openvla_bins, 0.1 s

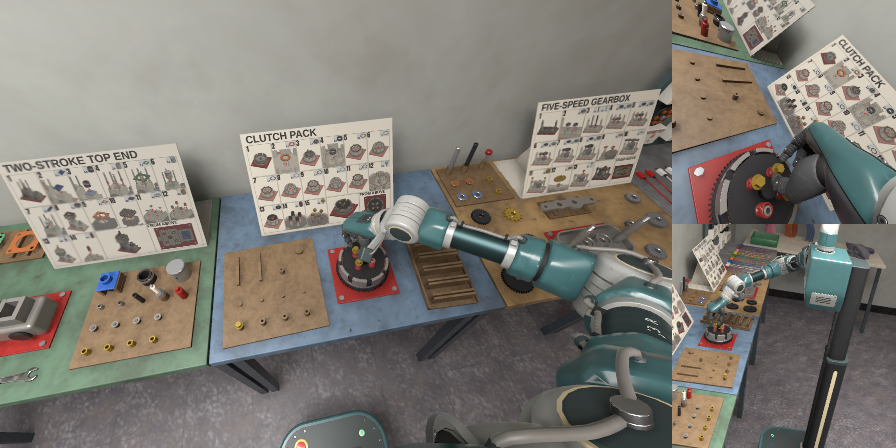R 51 60 736, 1 60 80, -74 -54 41, 9, tips 15 30 124, 15 64 126, 6 43 73, -10 41 64, -22 39 59. Base. Head -11 53. Camera 1528, 0 -60 -80

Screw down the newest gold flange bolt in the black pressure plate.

128 128 129 129 154 161 25 128 128 128 128 128 128 128 128 128 128 128 128 128 128 128 128 128 128 128 128
